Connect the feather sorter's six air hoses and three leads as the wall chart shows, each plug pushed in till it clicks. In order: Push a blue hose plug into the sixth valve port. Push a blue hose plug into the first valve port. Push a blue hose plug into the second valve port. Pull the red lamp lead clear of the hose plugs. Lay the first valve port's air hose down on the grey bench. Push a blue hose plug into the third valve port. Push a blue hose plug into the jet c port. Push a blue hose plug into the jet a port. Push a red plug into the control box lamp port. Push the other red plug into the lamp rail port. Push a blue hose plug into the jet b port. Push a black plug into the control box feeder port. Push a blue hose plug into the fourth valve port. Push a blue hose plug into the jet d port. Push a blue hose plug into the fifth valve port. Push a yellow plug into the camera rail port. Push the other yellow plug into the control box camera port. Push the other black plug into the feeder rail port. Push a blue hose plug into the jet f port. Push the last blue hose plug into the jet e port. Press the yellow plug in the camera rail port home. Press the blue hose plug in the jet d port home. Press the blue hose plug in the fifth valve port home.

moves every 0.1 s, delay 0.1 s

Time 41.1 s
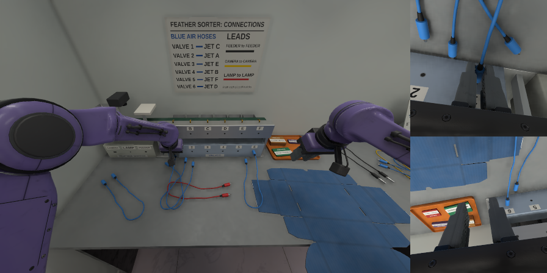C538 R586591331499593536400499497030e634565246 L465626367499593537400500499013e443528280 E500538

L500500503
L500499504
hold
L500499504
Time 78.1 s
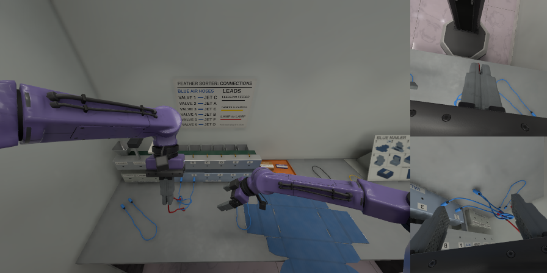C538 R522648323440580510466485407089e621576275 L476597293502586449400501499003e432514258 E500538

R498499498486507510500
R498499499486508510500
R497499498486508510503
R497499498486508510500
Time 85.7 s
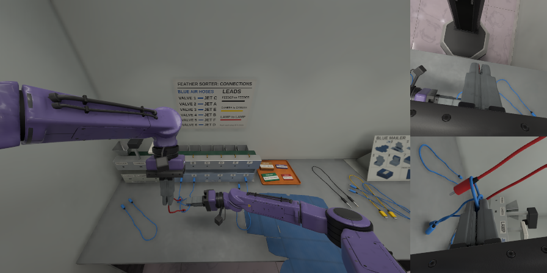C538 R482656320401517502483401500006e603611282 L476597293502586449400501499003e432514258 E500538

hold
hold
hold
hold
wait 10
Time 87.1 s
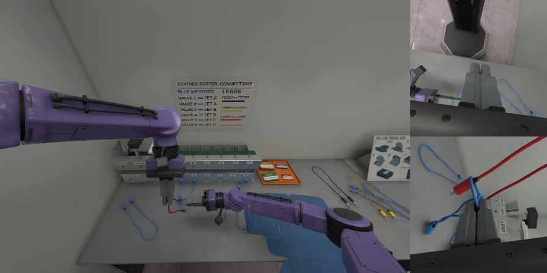C538 R482656320401517502483401500006e603611282 L476597293502586449400501499003e432514258 E500538

hold
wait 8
L500500504501500500500
L500500509502500500500
L500500516504500500500
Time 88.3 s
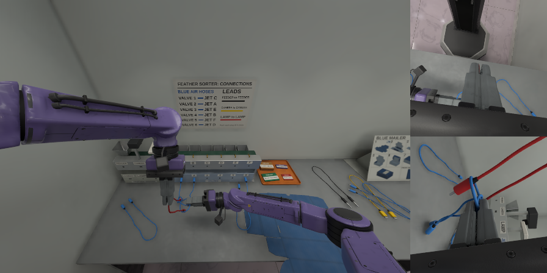C538 R482656320401517502483401500006e603611282 L476597293502586449400501499003e432514258 E500538

L500499520505500500500
L500499526506499500500
L500499529507499500500
L500498532508500500500e503504509
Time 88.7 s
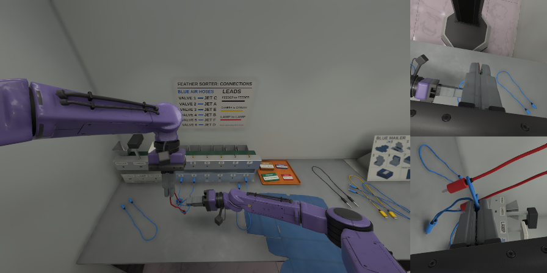C538 R482656320401517502483401500006e603611282 L476597300502589454400501498003e433514260 E500538

L500497533509500500500
L498496532509500500500
L497495531509500500500
L498494531509500500500
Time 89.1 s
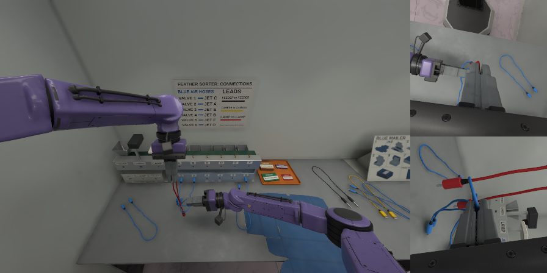C538 R482656320401517502483401500006e603612282 L476596312502593463400501498003e435516263 E500538

L498494531510500500500
L498492530510500501500
L497491528510500501500
L497490525508500500500
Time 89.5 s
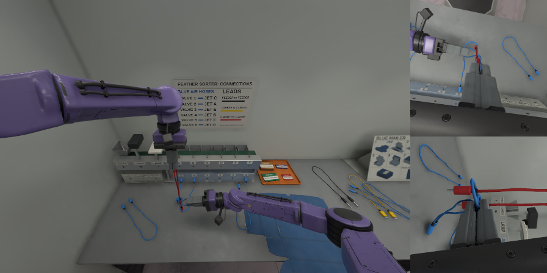C538 R482656320401517502483401500006e603612282 L475594323502596474400501498003e436517265 E500538

L497491520507500500500
L497492515506500500500
L498493511
L499495506503500500500
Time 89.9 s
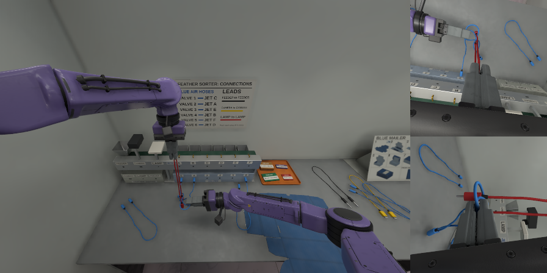C538 R482656320401517502483401500006e603612282 L474591331501598482400501498003e437517266 E500538

hold
R500500500
hold
hold
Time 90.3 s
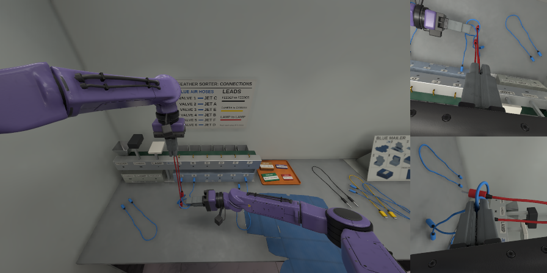C538 R482656320401517502483401500006e603612282 L473590333501599485400501498003e437517266 E500538

hold
hold
hold
hold
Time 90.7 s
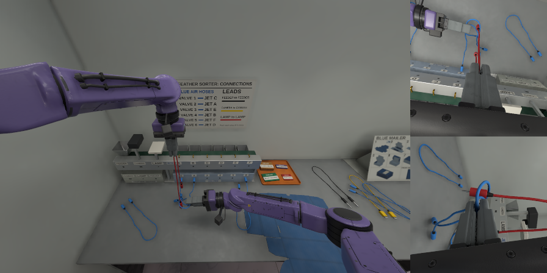C538 R482656320401517502483401500006e603612282 L473589333501599485400501498003e437517266 E500538

hold
hold
hold
hold
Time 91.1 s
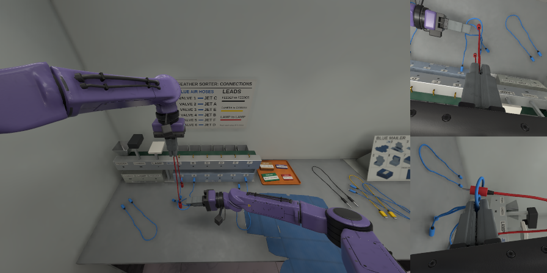C538 R482656320401517502483401500006e603612282 L473589333501599485400501498003e437517266 E500538

hold
hold
hold
hold
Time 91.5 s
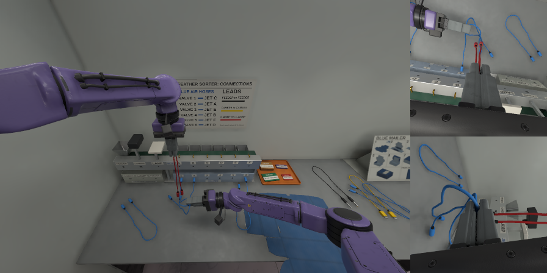C538 R482656320401517502483401500006e603612282 L473589333501599485400501498003e437517266 E500538

hold
hold
hold
hold
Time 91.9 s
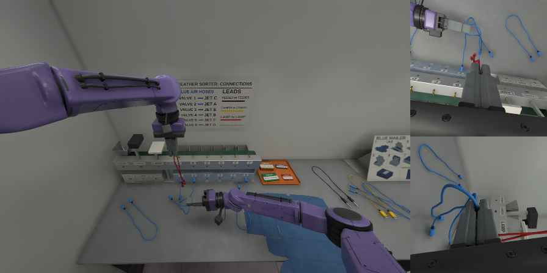C538 R482656320401517502483401500006e603612282 L473589333501599485400501498003e437517266 E500538

hold
hold
hold
hold
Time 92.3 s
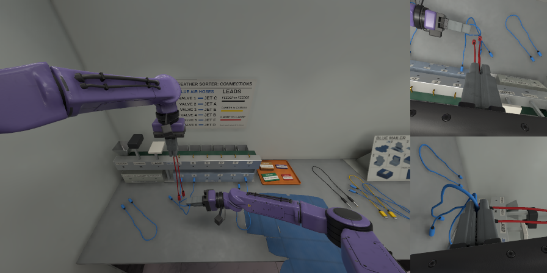C538 R482656320401517502483401500006e603612282 L473589333501599485400501498003e437517266 E500538

hold
hold
hold
hold
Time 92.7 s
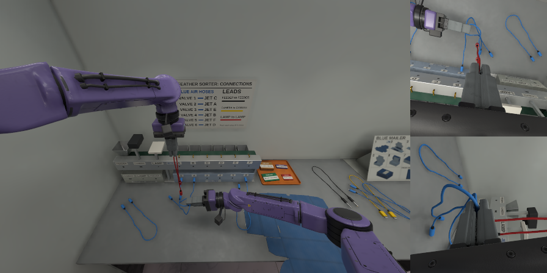C538 R482656320401517502483401500006e603612282 L473589333501599485400501498003e437517266 E500538

hold
hold
hold
hold
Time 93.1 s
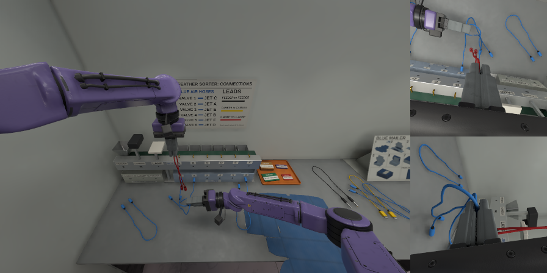C538 R482656320401517502483401500006e603612282 L473589333501599485400501498003e437517266 E500538

hold
hold
hold
hold
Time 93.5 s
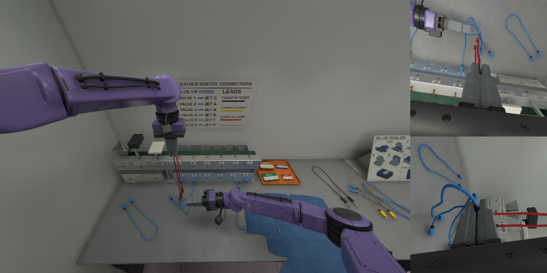C538 R482656320401517502483401500006e603612282 L473589333501599485400501498003e437517266 E500538

hold
hold
hold
hold
